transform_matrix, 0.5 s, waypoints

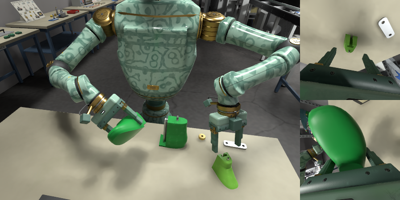R 494 -30 167, 14 77 -62, 22 -64 -74, 85. L 467 299 119, 27 14 -95, -44 90 1, 81. Base. Camera 913 100 597, -81 -12 -58, -15 99 0
right matrix: 0.966 0.220 0.136 0.494 0.036 -0.636 0.771 -0.030 0.256 -0.740 -0.622 0.167; gripper: 0.085
left matrix: -0.855 -0.442 0.271 0.467 -0.420 0.897 0.140 0.299 -0.305 0.006 -0.952 0.119; gripper: 0.081
base: 0.000 0.000 0.000

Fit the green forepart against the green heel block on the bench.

right matrix: 0.922 -0.374 0.104 0.461 -0.347 -0.674 0.652 -0.015 -0.174 -0.637 -0.751 0.187; gripper: 0.075
base: 0.000 0.000 -0.001
